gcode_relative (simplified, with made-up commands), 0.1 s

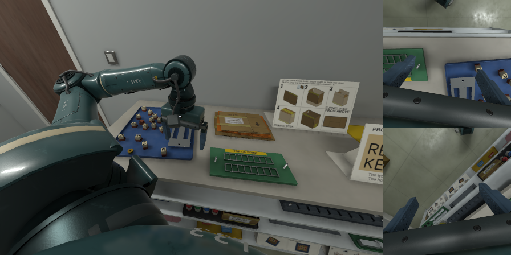R 306 -329 1148, 0 0 -100, 0 100 0, 110. L 292 287 1084, 0 -1 -100, -37 93 -1, 110. Base. Head 44 38. Camera 91 60 1371, 57 55 -61, 70 -72 0

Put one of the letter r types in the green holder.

T2 G91 G1 X-5.0 Y25.2 Z-8.8 A0.2 B-0.1 C1.8 S110.0
